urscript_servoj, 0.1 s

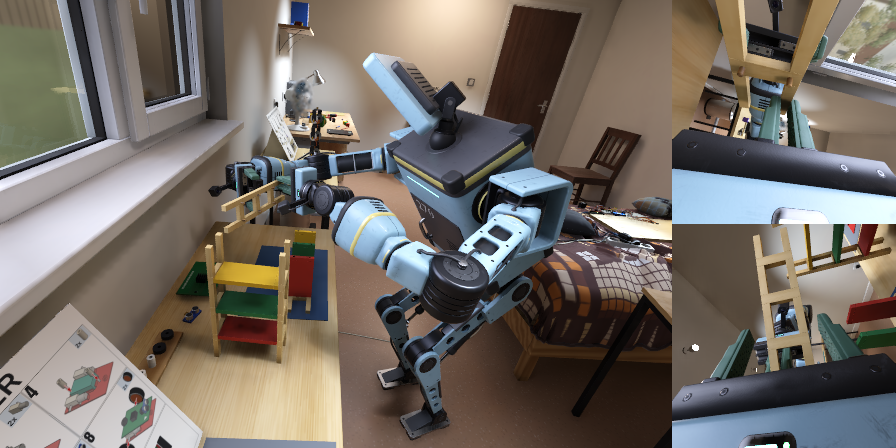R joints 108 24 -66 52 -17 74 3, 651 -53 244, -15 98 11, -3 11 -99, 79. L joints 115 34 -77 106 -109 17 -77, 582 -57 271, 38 -92 -12, 4 -11 99, 11. Torso joints 279. Base. Camera 749 785 581, -33 -84 -44, -94 32 10
servoj([1.8909, 0.4133, -1.1563, 0.9101, -0.2910, 1.2870, 0.0455]) # right
rq_move(73) # right
servoj([2.0110, 0.5848, -1.3454, 1.8518, -1.9073, 0.2923, -1.3429]) # left
rq_move(230) # left
set_torso([0.279])
set_base([0.000, 0.000, 0.0000])

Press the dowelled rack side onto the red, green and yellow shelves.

servoj([1.8922, 0.4069, -1.1575, 0.9252, -0.2965, 1.2633, 0.0488]) # right
servoj([1.9857, 0.5874, -1.3218, 1.8636, -1.9697, 0.2915, -1.3181]) # left
rq_move(255) # left
set_base([0.000, 0.000, -0.0001])
